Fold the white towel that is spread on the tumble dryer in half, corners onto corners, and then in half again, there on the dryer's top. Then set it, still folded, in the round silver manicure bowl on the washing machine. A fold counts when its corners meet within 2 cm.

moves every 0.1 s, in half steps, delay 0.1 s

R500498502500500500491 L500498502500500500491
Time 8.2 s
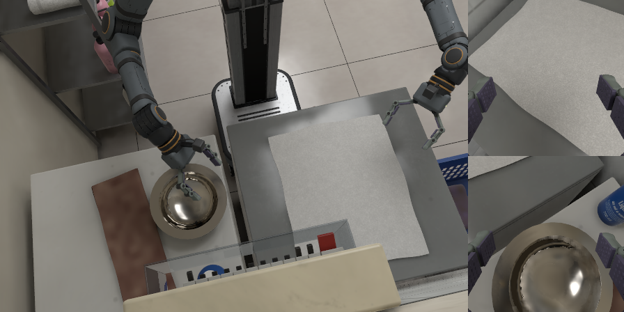C570 R469760329555570455457477412106e411727431 L599759357449556434427512567106e612722475

R518506520502492498500 L496506516502506498500
R549520547506480499483 L494520536508518497483
R577534572510470497500 L492534554512526497500
R590538582512466497492 L492540561514532497480
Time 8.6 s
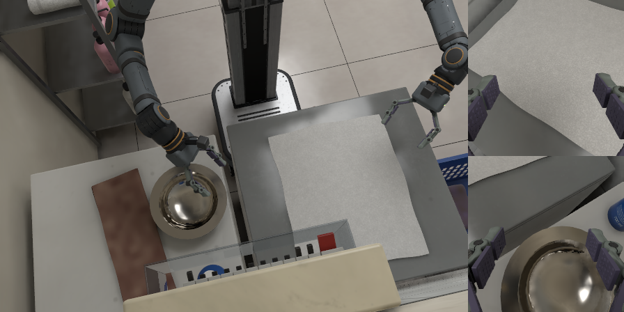C570 R473762333558571460463479409089e412729432 L598761360446558439431511571095e613722475

R594538584513464495500 L489542563512534497500
R592538584513462495488 L490540561511534495491
R592540584513462495500 L488540561511534495500
R592540584515462495488 L488540561511534495489
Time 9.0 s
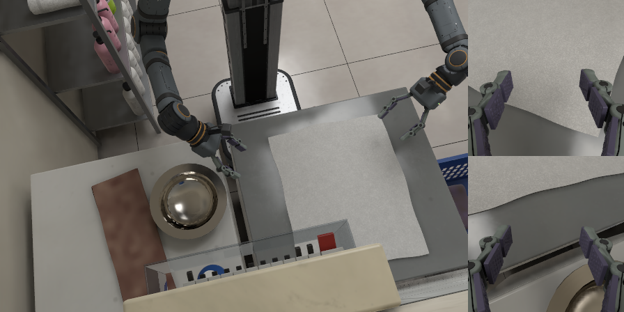C570 R490769348566572479483486402072e426737437 L596769371437563454446507584072e613722475

R592540584514462497500 L488540561511534493500
R592540584514462497489 L488540561511534493489
R592540584514462497500 L488540561511534493500
R592538584514464497500 L488540561511532493500
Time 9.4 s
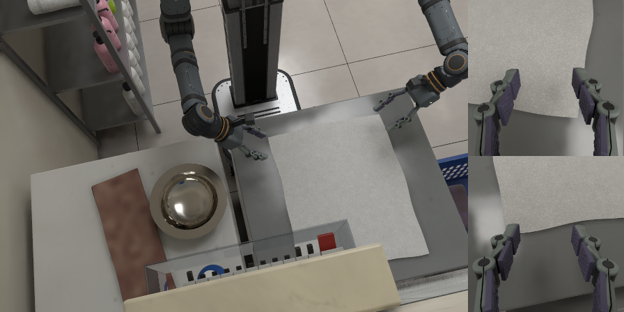C570 R508778364570571502508495400056e450743442 L594777382431568474467503594056e610724474

R572530566510472497500 L489530549507526495500
R542516539506482499500 L491516529504516496500
hold
R500498504
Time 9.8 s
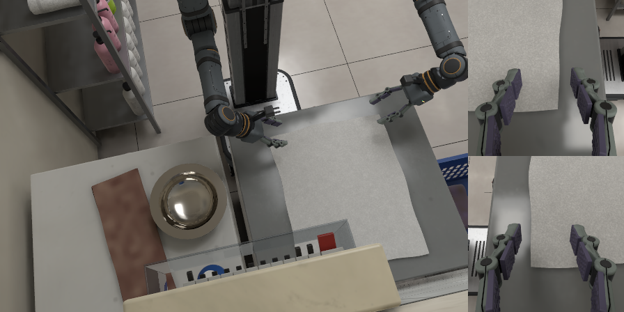C570 R518782372570570514520500402056e461743444 L593781388431570484478501598056e609725474

hold
L498498502
hold
hold
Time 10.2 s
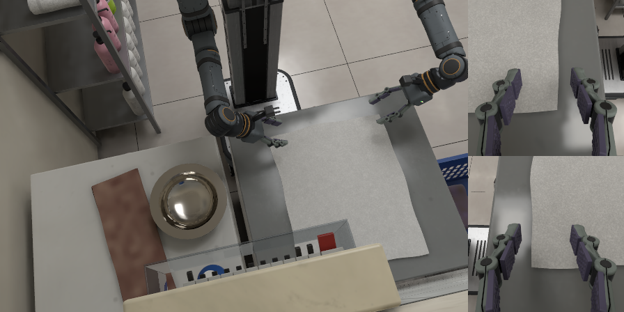C570 R517781372570570515521500402056e461743443 L593781388431570485478500598056e608726474

R496498502 L498498504
hold
R496498502
hold
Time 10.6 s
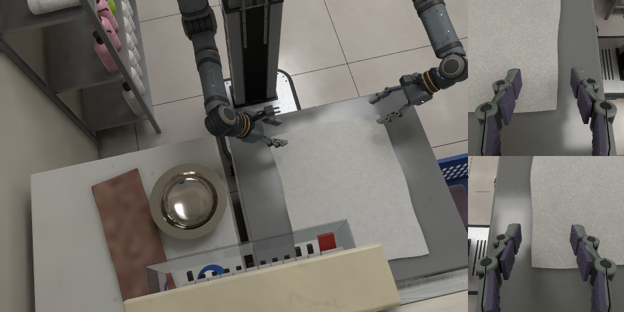C570 R517781372570570515521500402056e461743443 L593782389431570484478500598056e608726474

hold
R501532512494502499500 L493532505494502497500
R504566521488504499500 L487564509488504497500
R504580521488504499500 L485578508488504497500
R496566516 L487564509492502497500
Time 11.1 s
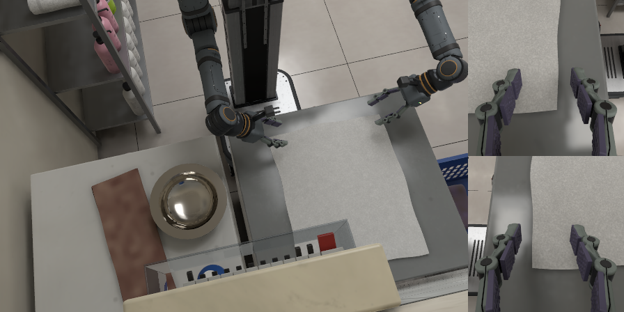C570 R518786374570570513520497402056e461743446 L592786389431570483480503598056e606727474

R473540523494502499500 L470538521
R446518537 L446518537498500498500
R426504551498500500500 L426502553
R416504558500498502500 L417502560
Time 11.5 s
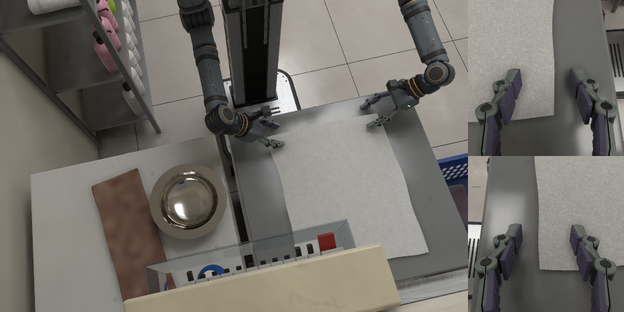C570 R515795377571570508519493402056e457743451 L588795392431571482481507598056e602730476

R416502558 L415500560500498500500
R418502554 L418500556
R420502554 L418500556
R426500551500498500500 L424500552
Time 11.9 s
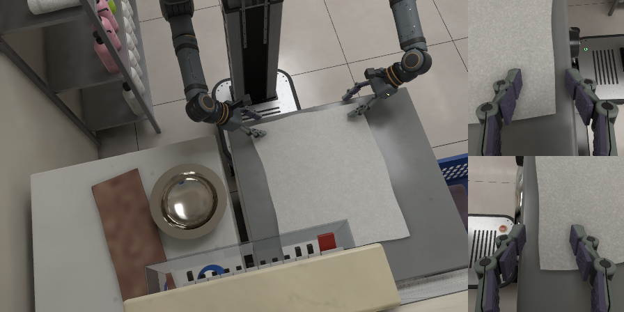C570 R501795387571570509519493402055e442740459 L574795402432571481480507598055e598730489

R448500539 L445498541
R471500523
hold
hold
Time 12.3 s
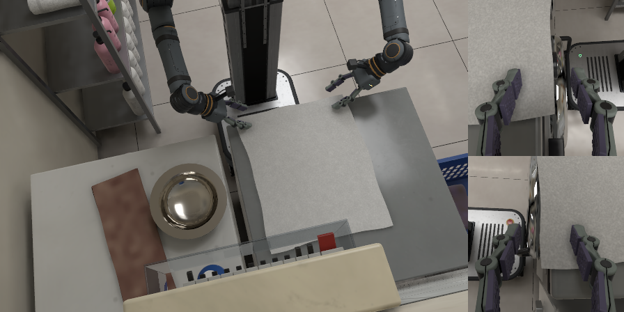C570 R491795393571570509520492402056e429736464 L563795409432571480480508598056e593729496

L500500500
hold
R500500502500498500500 L498500502498500500500
R498504502490498497500 L498502502488500501500
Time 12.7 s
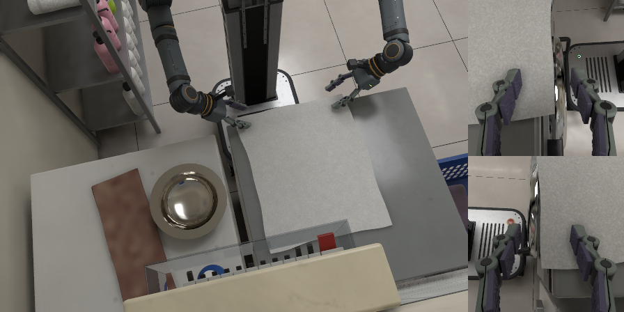C570 R491795393571570509520492402056e429735464 L563795409432571481480507598056e593729496

R498506502479498492503 L500506502476502499503
R498508504471498491500 L500508504468502499500
R498508504467500491500 L499508506466500496500
R498508504465500492497 L500506504464498494495
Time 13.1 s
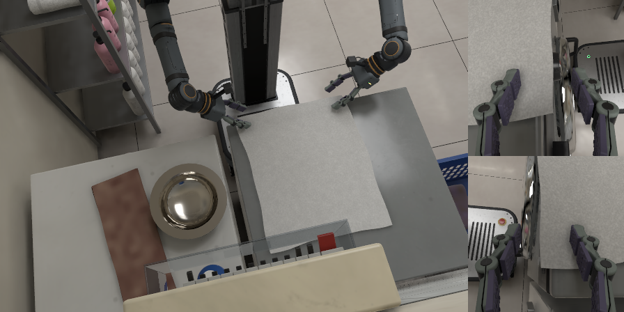C570 R491796394573568503521482404056e427734467 L563796409432568473481518596059e593727499

R500508504464502494500 L500506504465498492494
R500508504464502496500 L498508504467498491500
R499508506468504499482 L498506504469498489480
R498500504476502499500 L500500504479498492500
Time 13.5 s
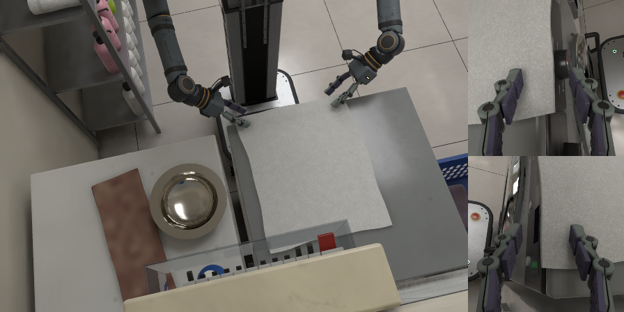C570 R490798394576564487519459411052e426730474 L563798410436563457481541589052e592724506

R497494506488502499469 L500494504488498495469
R498492504496500500500 L499492506
R497492506500500500473 L500490504500500500490
R498492502 L500490502502500500491
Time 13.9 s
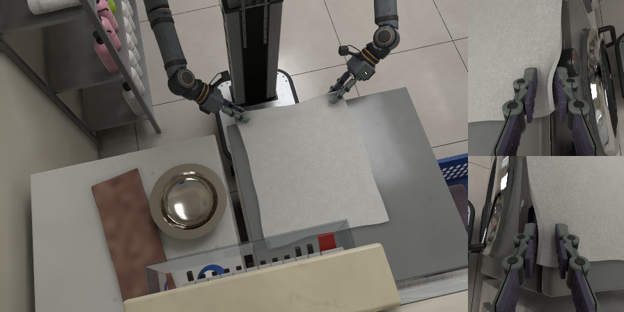C570 R490796394576561480517451415018e425729476 L563796410438562451482549585018e592722508

R500490500 L500488500502500500492
R500490500 L500488500500500500494
R500492500 L500492500500500500500
hold
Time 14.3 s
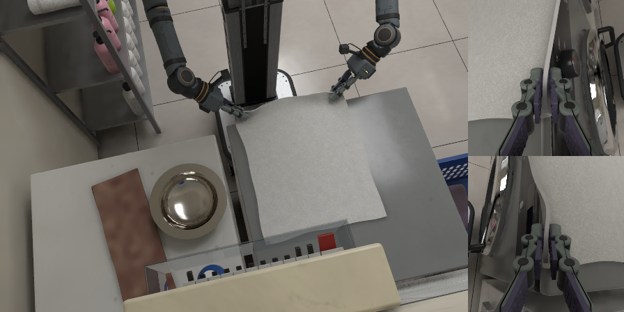C570 R490795394576561480517450415005e424728477 L563795410438562452482549585005e594721508

hold
hold
L500498500500500500490
R498480498508500501500 L500476496508500501500
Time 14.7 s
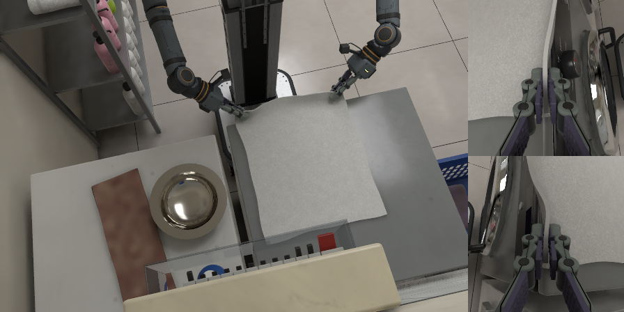C570 R490794394576561480517451415004e424728477 L563794410438561452482549585004e594720509

R501440488518500502500 L501438488522500504500
R502404480524498504500 L504404480533502508500
R504386476526498505500 L502384476539502510500
R504382478524500504500 L502382476543502511500
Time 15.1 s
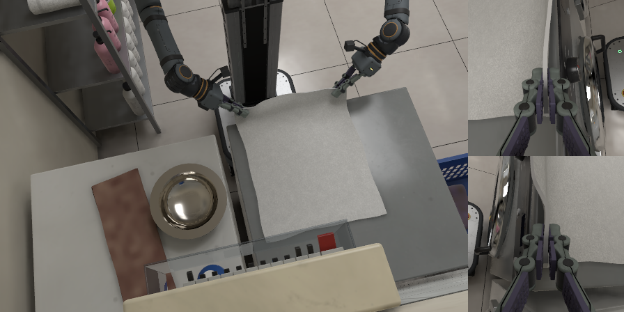C570 R491783392575564486519459411003e419727474 L564783408436566460481537591003e603716506

R504384480526500505500 L502384478543500509500
R504384484526500505500 L502384482543500509500
R501384486528500505500 L501384486541500508500
R501382488530500505500 L501380486541500508500
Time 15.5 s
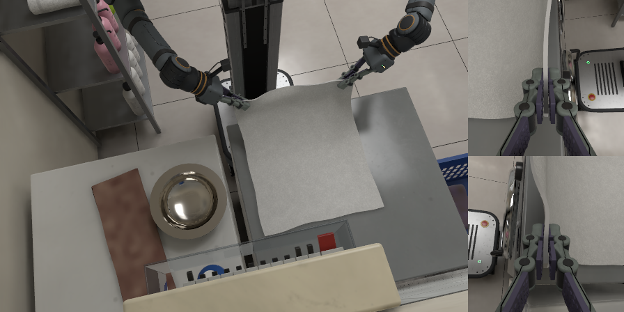C570 R492760388573569497520475405003e403721456 L565761403432571480479508598003e626698490

R501378488530500505500 L501378488537500508500
R501374488526500505500 L501374488533500508500
R501372488522500504500 L501372490527500507500
R501396492516500504500 L501394494519500506500
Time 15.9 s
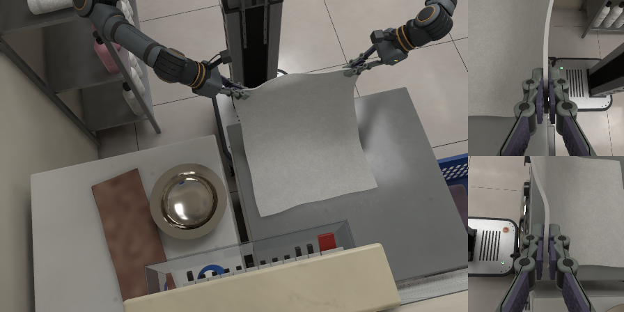C570 R492742386570571507520490403003e396714441 L565742401430571493479489597003e631691482

R500436498510500501500 L500434500
hold
L500490504502502502500
hold
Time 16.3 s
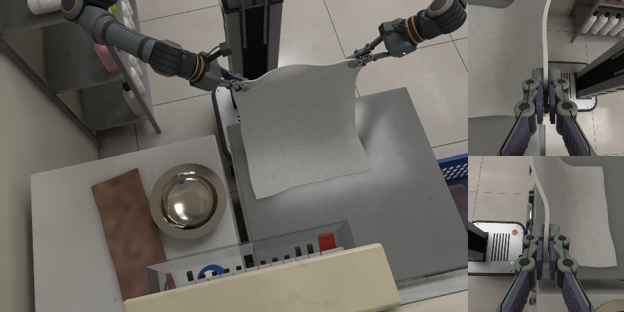C570 R492731385570571511520495402003e393707431 L565731400429570498480482596003e633685478

hold
hold
hold
hold
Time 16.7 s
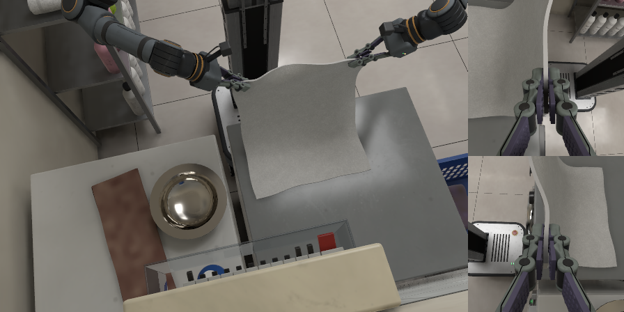C570 R492731385570571511520495402003e393707431 L565731399428570498480482596003e632690478

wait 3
R501524488498500500500 L505526492496498500500
R505552472494498497500 L508552483490498499500
R508574461 L511574471484496498500
R511588449498498502500 L516586459482496496500
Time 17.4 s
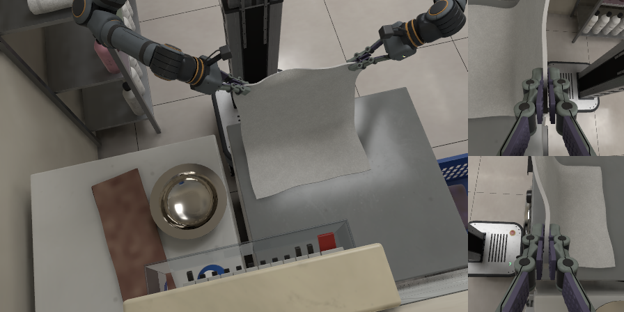C570 R493735383571570510521493402003e399717434 L566735398428570496480484597003e629698479

R515598437506498505500 L520598446483496494500
R518604425515498508500 L519602434488496495500
R520602420523498508500 L518602423496496496500
R519598416523500508500 L517598417504498496500
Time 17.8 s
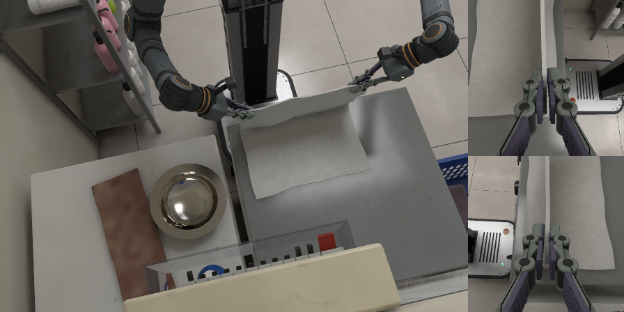C570 R496752372571570513522496403003e426737436 L569752389429569488478494597003e612722477

R517596413521500508500 L517596415508498497500
R517594413521500508500 L517594415512500499500
R517592413519502508500 L519592416516500500500
R514584419517502508500 L518584421518500502500
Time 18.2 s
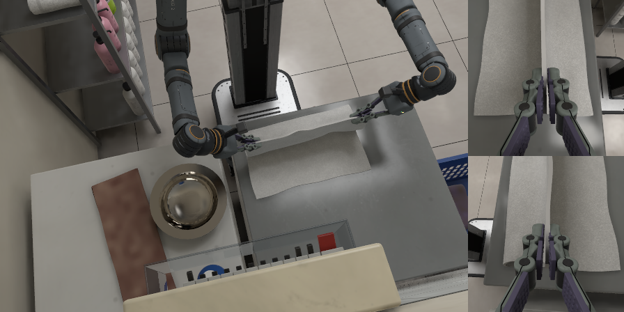C570 R500772355568569527524514404003e448738417 L573772372428569492477488597003e592735453

R512576427513502507500 L515574429516498502500
R508562441 L514560441
R505550450500504504500 L513548451
R505542456494504501500 L513540457496498496500
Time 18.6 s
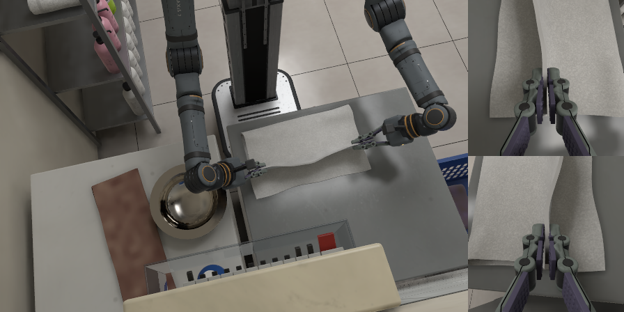C570 R503784343566568533524522406003e454732405 L575784361427568498478479595003e589732438

R502536458490504501500 L512536461494498495500
R499524470 L509524473
hold
hold
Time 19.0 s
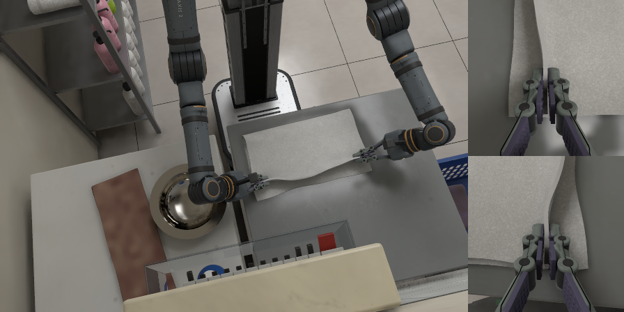C570 R505790337566569530523519405003e457726397 L577791354427568497478481596003e588726427

hold
hold
R496504498
hold
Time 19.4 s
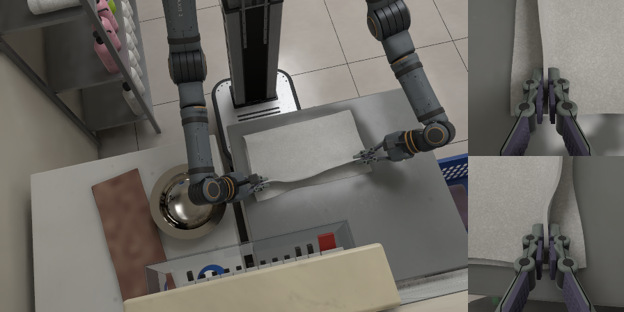C570 R505791336566569529523519404003e457726396 L577791354428569496477481596003e588726426

R496504496494500501500 L502500500496500498500
R497502492488500499518 L502500498492500495518
R500502484482500498500 L503500490487500493500
R501502476480502498538 L506500481481498490540
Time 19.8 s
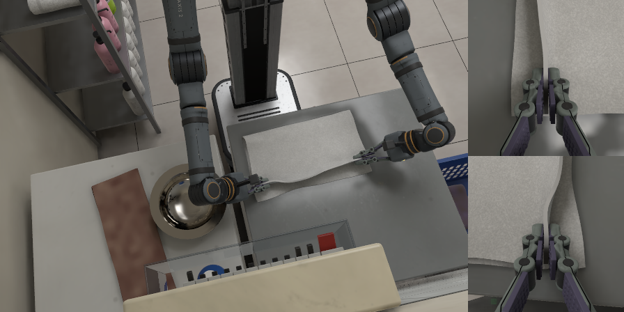C570 R505791335566569528523517404005e457726396 L577791353428569496478483596003e588726427

R505496472478502500500 L507498475479498490500
R505492474478500498534 L505492474477498490540
R504470484478498496500 L502470484477498492534
R500450496481494492509 L499452494477496494524
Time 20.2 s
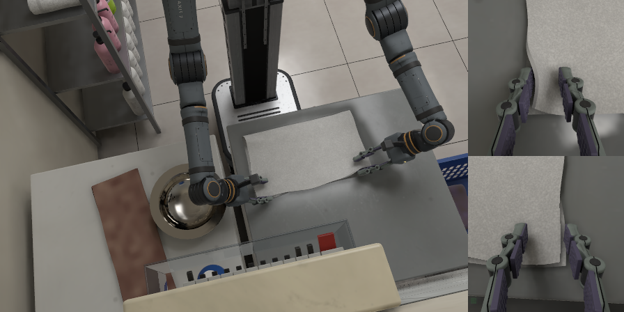C570 R506791330567572519523505403049e457727397 L578791349432572487477495597036e587728429

R496442518485494490500 L489446511482488496500
R492452539489496493500 L477456524488480497503
R488466559494500495500 L471472531494470499500
R485476571498504496500 L469486531498462502503
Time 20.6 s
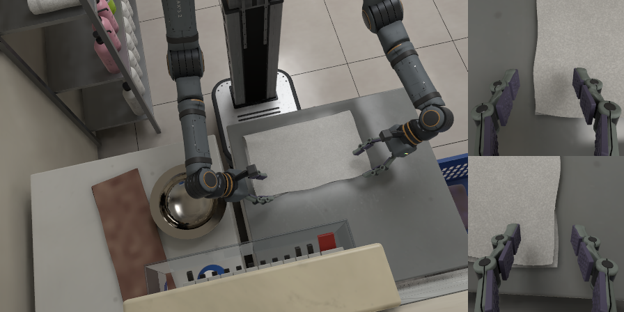C570 R505783332570570514526494404058e454732404 L577784349437573475471507595063e587734441

R484484577502504498500 L468494533499458506500
R484488577504504498500 L466498533499456508500
R484488575 L466498533499456508500
R484488575506502501500 L466500533499454508505
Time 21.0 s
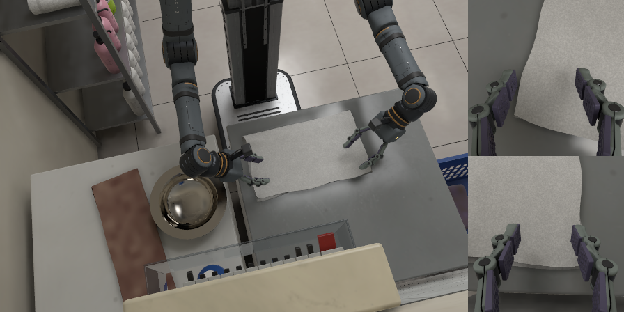C570 R503780344570570512523493403058e449738418 L572782354444572460449508585066e584739457

R482488575 L464500532499454508500
R484488575506502501503 L464500534497456510503
R484486575504502500503 L464498534497456510500
R484486575504502500503 L464498534495456510503
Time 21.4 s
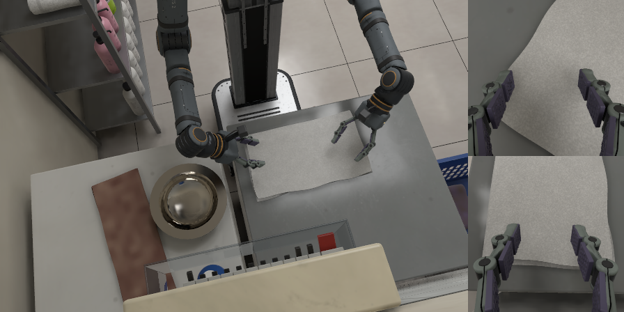C570 R500777357570570512522495402058e443741430 L566782360454569445427505568074e577741471

R484486577504500502497 L464498532495456510500
R484488577506498501495 L464498532495456510503
R484488577506498501500 L464498532497456510500
R485488571506498501500 L467500531497460510500
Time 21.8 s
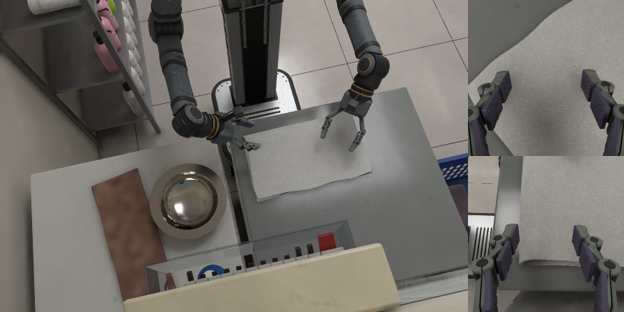C570 R497775370569571513521497402061e437741441 L560782365467565432411502546080e564741484

R489490551 L478500522499472506500
L489500511500486504500
R501498508502500500500
L502500500
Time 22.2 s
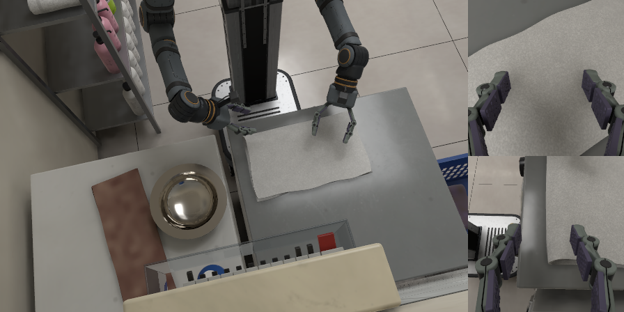C570 R494774380569571515521500402056e431739448 L555782370477564426404498528080e549738490

hold
R500498502
hold
hold
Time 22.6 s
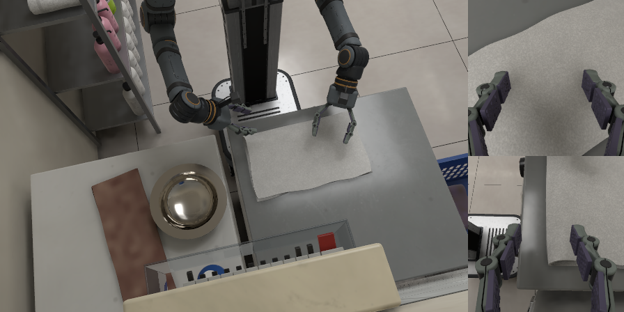C570 R495774379569571515521500402056e431739448 L555782369477564426404498528080e549738490

hold
hold
hold
hold
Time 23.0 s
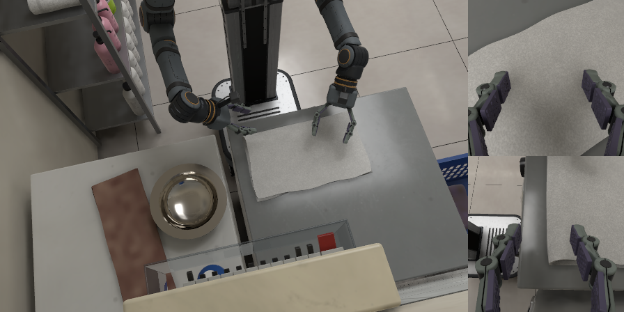C570 R495774379569571515521500402056e431739448 L555782369477564426404498528080e549738490

R502498502 L502498502
hold
hold
hold
L500522502498496498500
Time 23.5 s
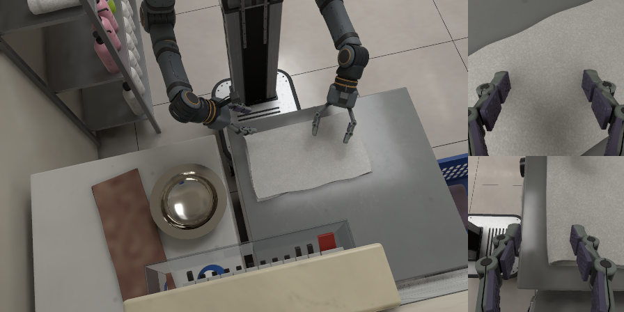C570 R495774379569571515521500402056e432739448 L555782369477564426404498528080e549738490

L500546502498494498500
L498564502500496496500
L500564500502502496500
L502544484507516495500
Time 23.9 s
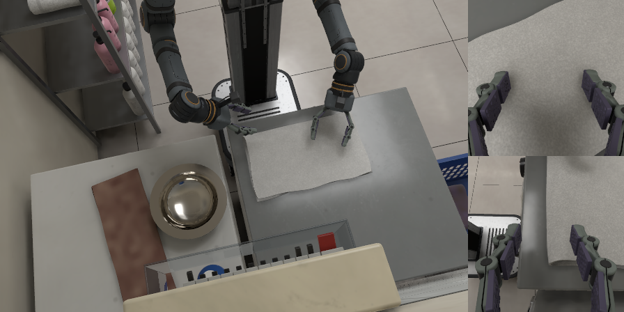C570 R495774379569571515521500402056e432739448 L555790369480564426403500526080e548738489

L505522468511530495500
L507504454513538493500
L507500450515542493500
L505498450515544492500
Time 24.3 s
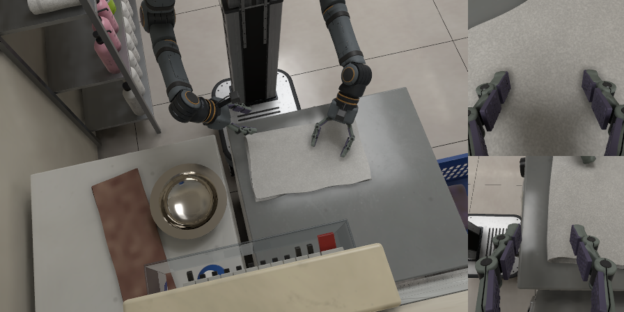C570 R495774379569571515521500402056e432739448 L556795363470569434409501542081e555741481

L503498452515544492500
L501498454513544489500
L499498456511544489500
L496498457511544489500
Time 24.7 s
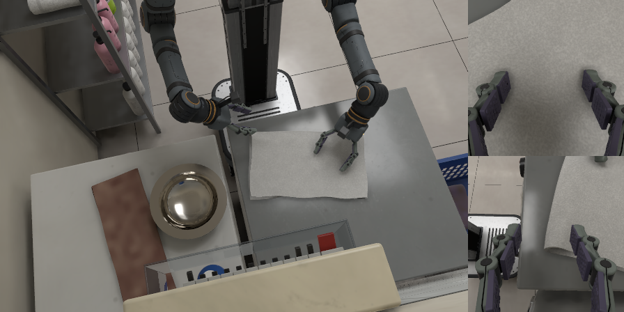C570 R495774379569571515521500402056e431739448 L556795354457576452426500567081e564743460

L494498459509544489500
L490498461509544487500
L488498463507544487500
L484498464507542487500
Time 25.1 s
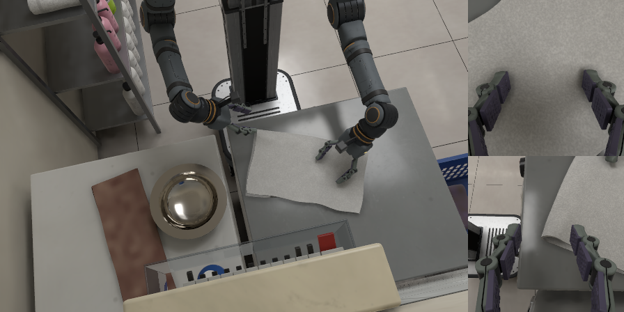C570 R495774379569571515521500402056e431739448 L555795346451582469447500585080e566739443

L483498468505542486500
L483498472506542485500
L483498474506544485500
L480498478504544484500
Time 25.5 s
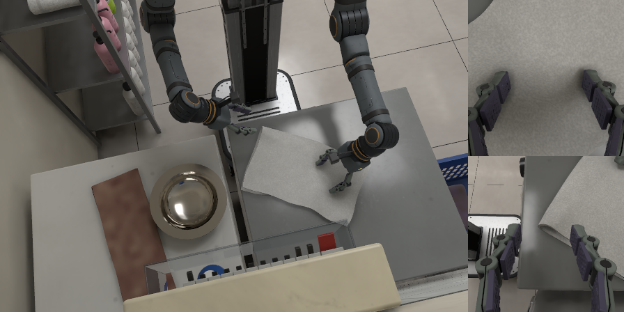C570 R495774379569571515521500402056e431739448 L552795341452586483468500595080e565735432

L476498479502544484500
L474500483502542484500
L471498485500542484500
L471498489500542484500
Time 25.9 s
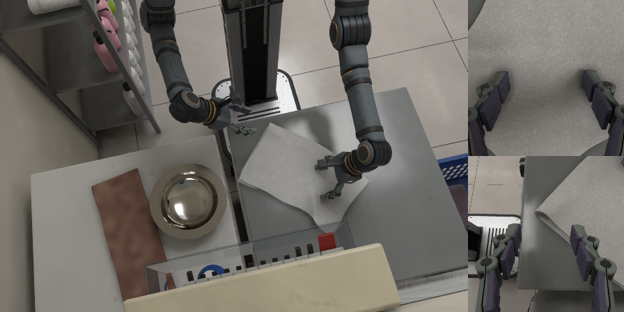C570 R495774379569571515521500402056e431739448 L548795337458591498494500600080e563726419

L469498491498544484500
L471500493496544481500
R502498502 L472494495495540485497
R504500504 L483464510498524498509
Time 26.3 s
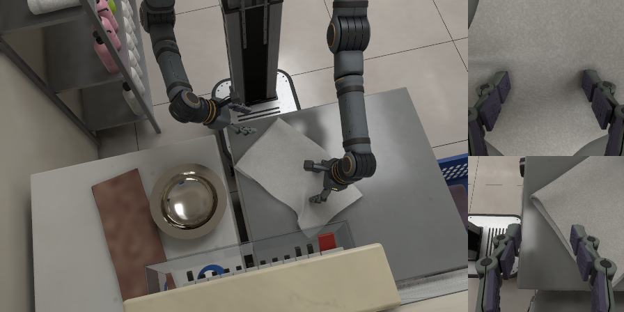C570 R495774379569571515521500402056e431739448 L543795335468595507520500598080e559718410

R505500507 L493434529503506512492
R515504512 L503434567507488525500
R522508518 L510452602509476531491
R528512523 L511474626507472531500
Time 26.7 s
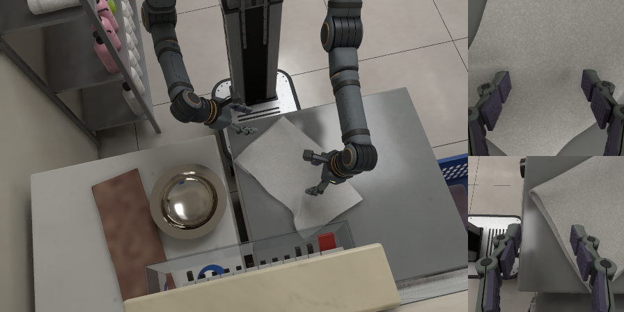C570 R496775380569571515521500402056e433739449 L541786341462592508523501597076e557723415

R528512523 L510482636505470529494
R528512523 L508486638505470527500
R526510521 L506488639505470527495
R526512521 L506488637503470526500
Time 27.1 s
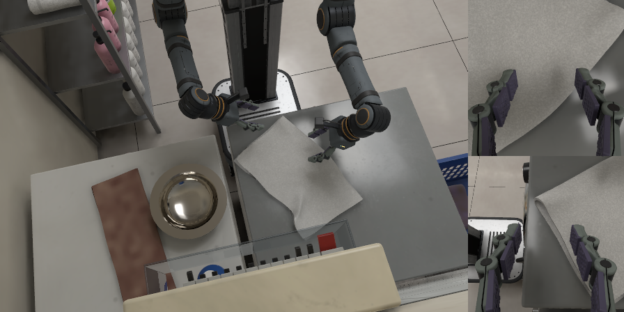C570 R502777384569571515521500402056e441741454 L543783367445583500502502600061e558740447

R526512521 L504488637501470526495
R526512521 L504486637501472526500
R524510519 L500486631501474524500
R517506514 L500488593502482518500
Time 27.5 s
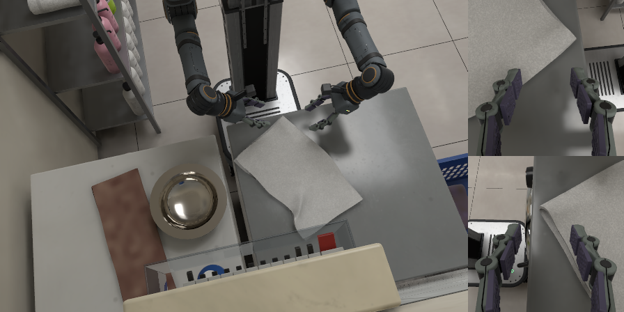C570 R505779387569571515521500402056e447741457 L544781387436576490486501599056e563743469

L497492550503492510500
R502500502500500498500
hold
hold
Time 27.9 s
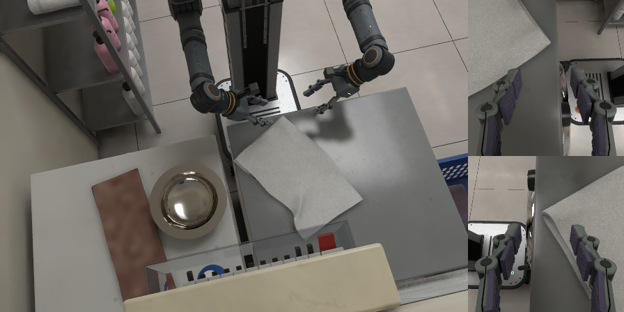C570 R507780388569571515521500402056e450741459 L543780396432572487480500598056e569741484

hold
R500498504
hold
hold
